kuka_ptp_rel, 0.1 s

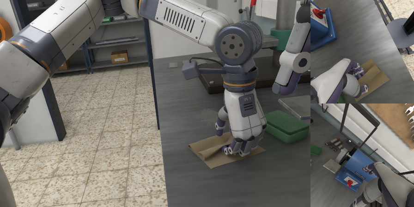R joints 118 16 -79 92 -99 99 -105, 521 16 274, 0 0 -100, 100 0 0, 96, tips 15 -12 123, 21 106 124, 4 106 125, -13 107 122, -28 104 102. L joints -49 136 39 102 117 -65 -34, 493 297 30, -17 54 -82, -24 79 57, 25, tips 15 -27 124, 21 -67 125, 4 -66 126, -12 -67 122, -28 -69 109. Torso joints 593. Camera 356 -173 355, -1 91 -42, 99 -4 -11

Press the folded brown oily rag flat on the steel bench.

L: PTP_REL {A1 -0.13, A2 0.64, A3 0.36, A4 -0.27, A5 0.35, A6 -0.06, A7 0.30}
